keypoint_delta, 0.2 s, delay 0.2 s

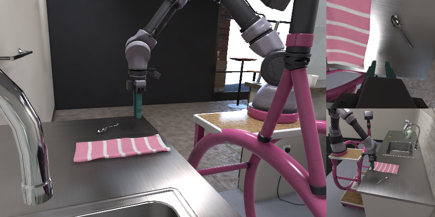R -92 275 931, 0 100 0, -40 0 92, 26. Camera 352, 1 26 97, 100 -4 0

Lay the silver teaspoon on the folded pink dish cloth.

R435506522517500515482499488
